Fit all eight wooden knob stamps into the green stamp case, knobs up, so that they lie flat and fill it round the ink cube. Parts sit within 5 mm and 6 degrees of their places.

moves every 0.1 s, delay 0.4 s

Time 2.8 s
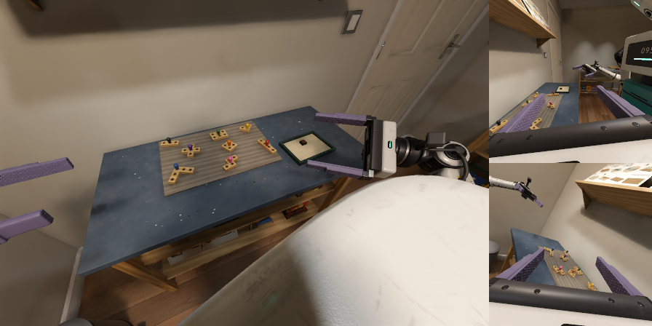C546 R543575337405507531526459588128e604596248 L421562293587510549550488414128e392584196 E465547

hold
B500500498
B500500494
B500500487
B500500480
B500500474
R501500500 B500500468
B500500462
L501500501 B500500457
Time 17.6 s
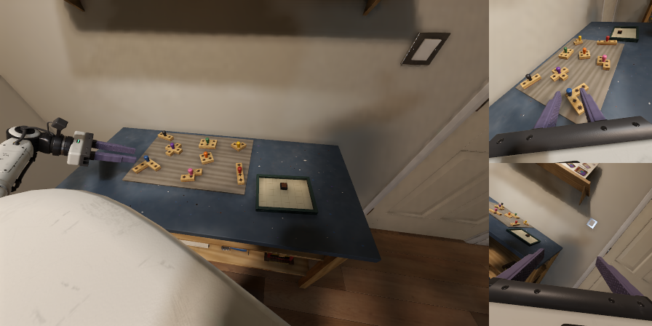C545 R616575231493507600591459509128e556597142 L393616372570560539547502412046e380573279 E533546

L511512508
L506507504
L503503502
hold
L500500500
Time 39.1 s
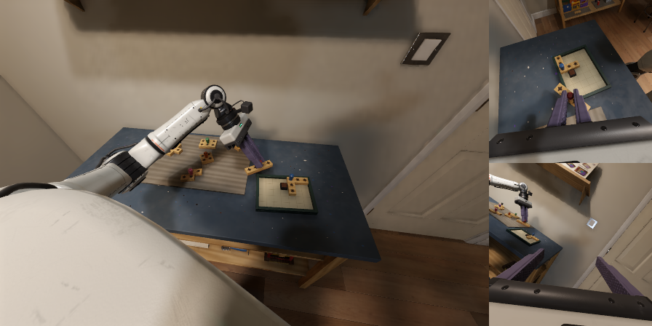C545 R616575231493507600591459509128e556597142 L514611357553583485469502405016e426582320 E533546

L503500499500508500500
L502500499500505500500
hold
L501500500500501500500
hold
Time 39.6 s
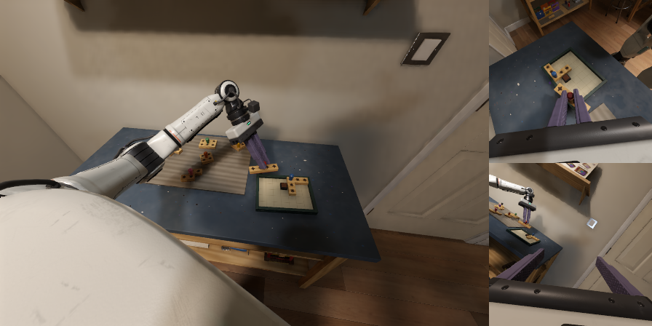C545 R616575231493507600591459509128e556597142 L518611355546583470443503418016e436579324 E533546

hold
L505501499500503500500
L511502497500506500500
L516506495500508501500
L518510494500509500500
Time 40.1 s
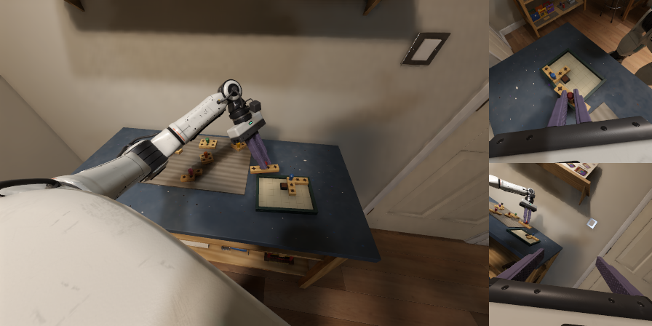C545 R616575231493507600591459509128e556597142 L519611355545583468438502421016e438578325 E533546

L514515496500507500500
L507517499501504500500
L502514499
L500509499
L500504500
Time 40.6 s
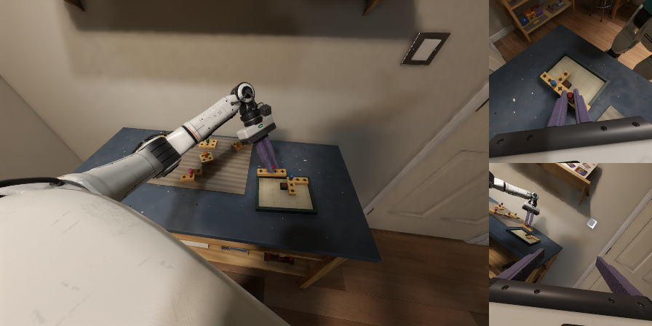C545 R616575231493507600591459509128e556597142 L526614353540583462429502429016e447576327 E533546

hold
hold
L501500500
L501501500
L501503500
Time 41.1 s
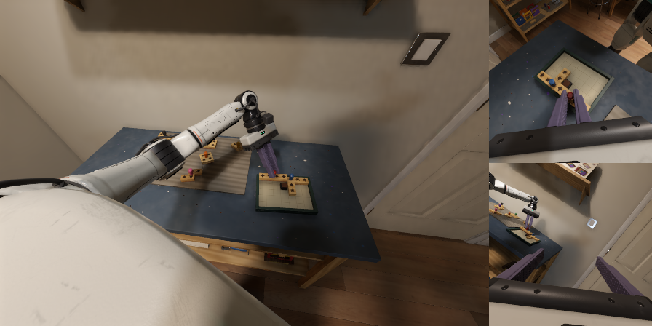C545 R616575231493507600591459509128e556597142 L528620353539584461427503432016e449577326 E533546

L501505500
hold
L501502500
L501503500
L500504500
L500503500
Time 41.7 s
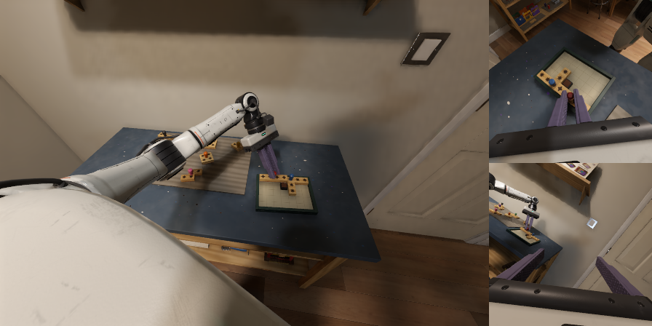C545 R616575231493507600591459509128e556597142 L528622353539584461427502432016e450578326 E533546

hold
hold
hold
L500500502
L500501503
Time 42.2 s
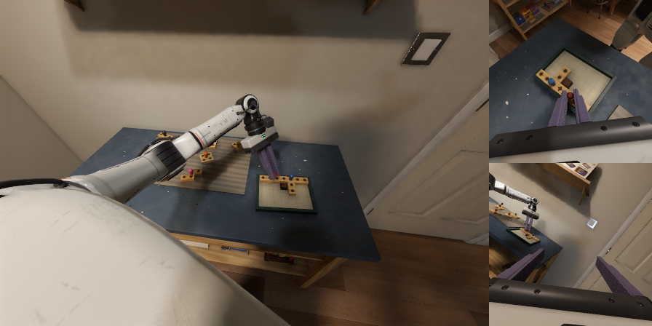C545 R616575231493507600591459509128e556597142 L528623353539584461427502432016e450578326 E533546

L500503502
L500504501500500500500
hold
hold
L499502501501500500530
hold
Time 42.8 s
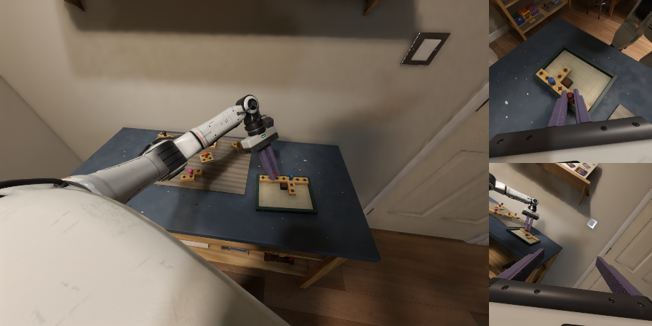C545 R616575231493507600591459509128e556597142 L528624353539583461427502432016e451578326 E533546

hold
hold
hold
hold
L500498500
L500489500
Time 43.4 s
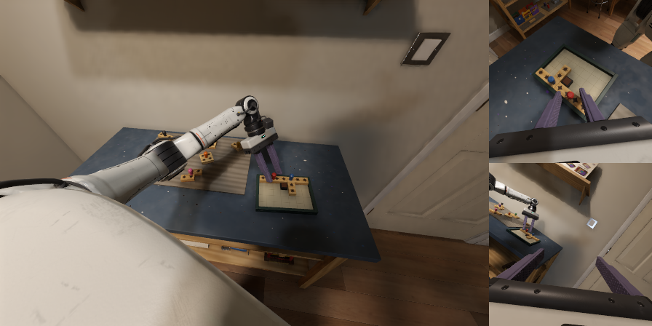C545 R616575231493507600591459509128e556597142 L528625353539583461427502432046e451578326 E533546

L498479501500499500500e498497502
L487477505499494499500
L473481508498489498500
L465487511497486497500
L462494513497484497500
L461498514498484497500
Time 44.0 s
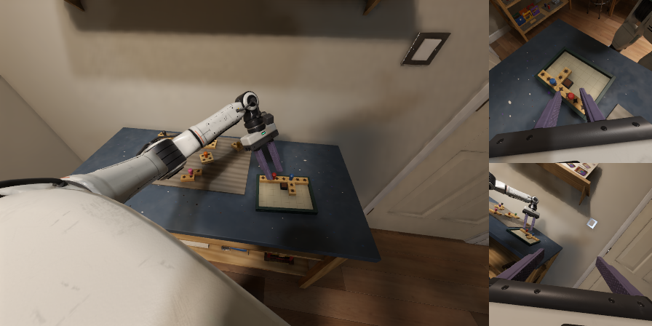C545 R616575231493507600591459509128e556597142 L528620354539584462427503431046e450577326 E533546

L460499513498484497500
L460500513498483497500e461504482
L461501514498483497500
L461501514498484496500
L461500514499484496500
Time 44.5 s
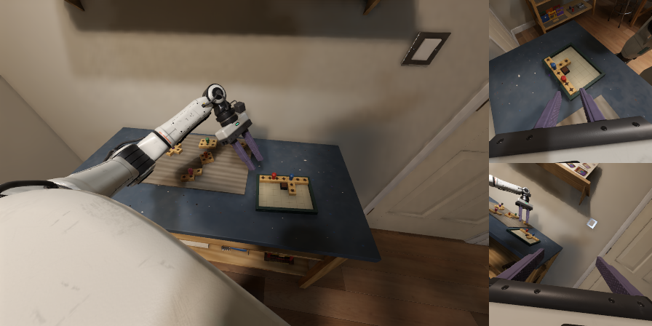C545 R616575231493507600591459509128e556597142 L509614360552580471449503414046e428579322 E533546

L460501514499483497500
L460501513499483497500
L461501513499484496500e473496476
L461501514500484496500e478499476
L460501514500483497500e481501475
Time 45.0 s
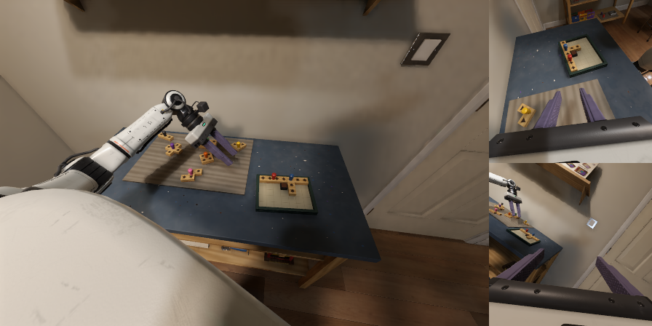C545 R616575231493507600591459509128e556597142 L486614367565575489479503402046e406580311 E533546

L460501513500483497500
L461502514500483497500
L461503515501483497500
L460502515501483497500
L459502514501483497500
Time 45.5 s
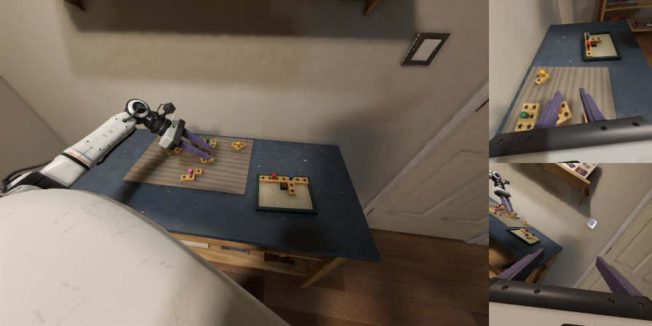C545 R616575231493507600591459509128e556597142 L463614375570571510512502401046e392578297 E533546

L459502514501483498500
L459502513501484498500
L461501514502484497500
L463501514502484497500
L470501511502488498500
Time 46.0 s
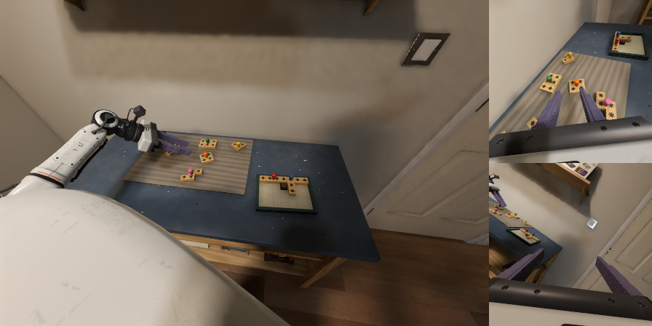C545 R616575231493507600591459509128e556597142 L443615381568566532541502409046e387581285 E533546

L479501507502491499500
L483501506501492500500
L486500505500494500500
L492501503500496500500
hold
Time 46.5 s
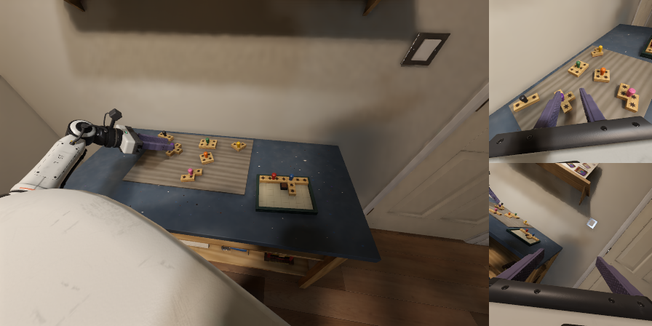C545 R616575231493507600591459509128e556597142 L420616389558561554568502426046e387584277 E533546

L500500500
hold
L501501501
L505506506
L510512511e508506510
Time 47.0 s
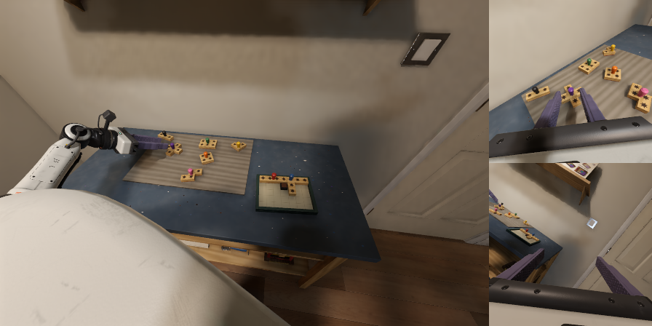C545 R616575231493507600591459509128e556597142 L414616391552560560575502433046e386585276 E533546

L513515513e509507512
L513515513
L509511510
L505507506501500500500
hold
L501501500
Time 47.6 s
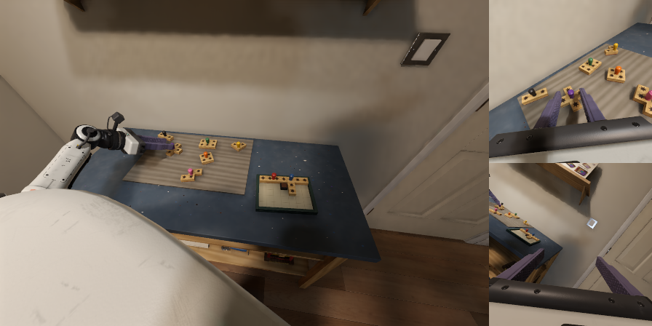C545 R616575231493507600591459509128e556597142 L417620394553560560574502433046e389587279 E533546

hold
hold
L500500500500500500460
L500500500500500500460
L500500500500500500460
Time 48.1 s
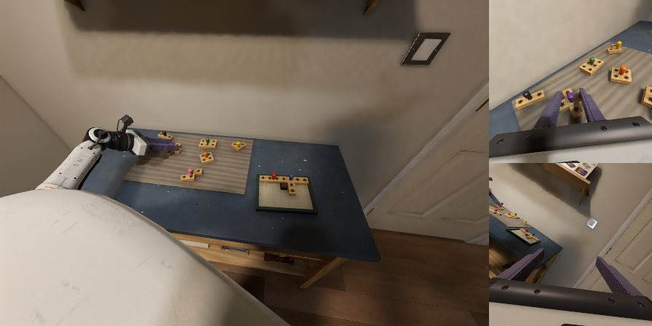C545 R616575231493507600591459509128e556597142 L420624398553560561574502433046e391588282 E533546

hold
L500500500500500500460
hold
L500499500
L500492500
L499484500
L499476500
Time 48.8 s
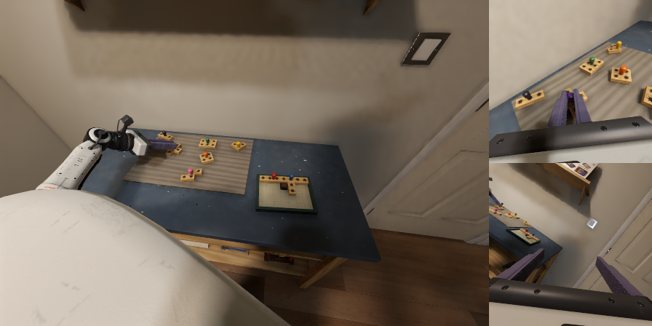C545 R616575231493507600591459509128e556597142 L420624398553560561574502433016e391588282 E533546

L500473500
L501479500
L500487501
L500494500
hold
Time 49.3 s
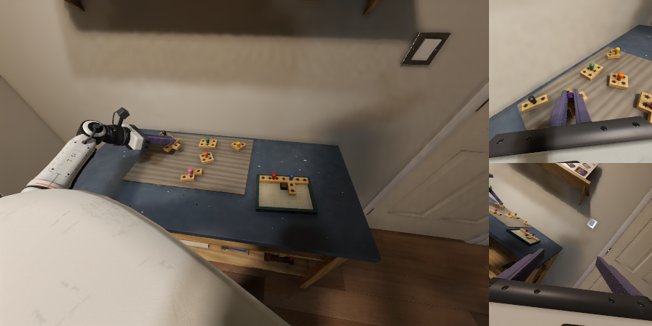C545 R616575231493507600591459509128e556597142 L420616398552560561574503433015e389585282 E533546

hold
hold
L511499494500504500500
L524498488500508500500
L536498481500511500500
L545497475500514499500
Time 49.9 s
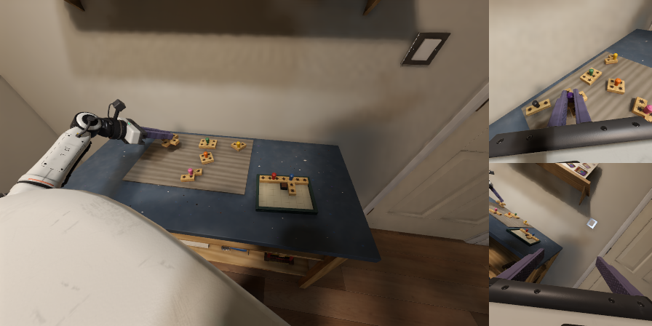C545 R616575231493507600591459509128e556597142 L420611398553560561574502433015e387583282 E533546

L549497472500516499500
L550497472500516500500
L551497473500516500500
L550498473499516500500e506503509
L549498473499516499500
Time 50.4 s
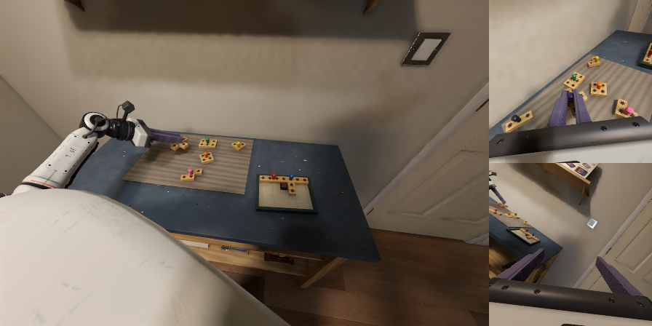C545 R616575231493507600591459509128e556597142 L435610390562560551563502422015e387584281 E533546

L549498473500516499500
L548499473501516499500
L547500473500516500500
L547500473500516500500
L547500473500515499500
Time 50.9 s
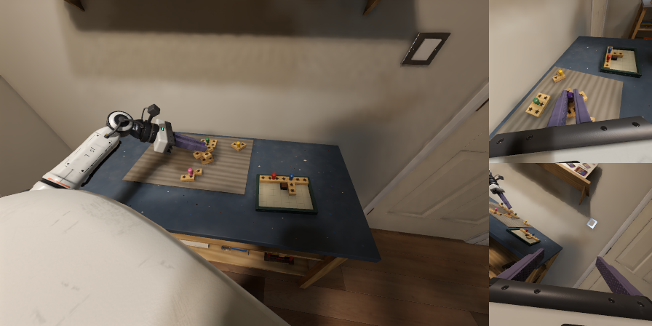C545 R616575231493507600591459509128e556597142 L461609377573560532539502408015e390585285 E533546

L548501474500515499500
L547502474500516500500e527510521
L546502475500515500500e531512520
L545502476500514499500e532511518
L538502479500512499500e530509515
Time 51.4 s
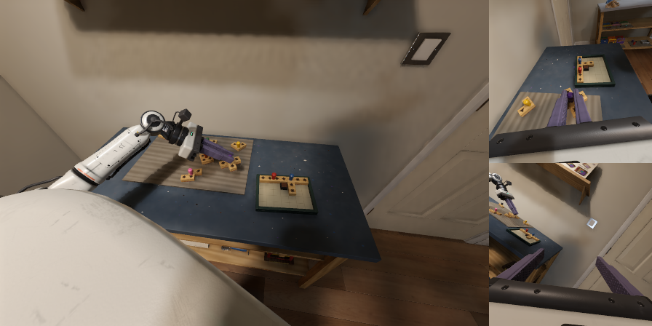C545 R616575231493507600591459509128e556597142 L491609360580560507507502400015e396585295 E533546

L530502482500510500500
L521501487500507500500
L514500493500504500500
L507500497
hold
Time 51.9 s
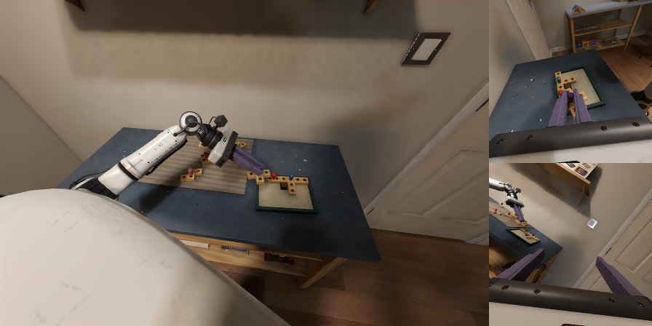C545 R616575231493507600591459509128e556597142 L515610347579559484479502402015e412590305 E533546

hold
hold
L507502496500503500500
L515506491500505500500
L517513491500506500500
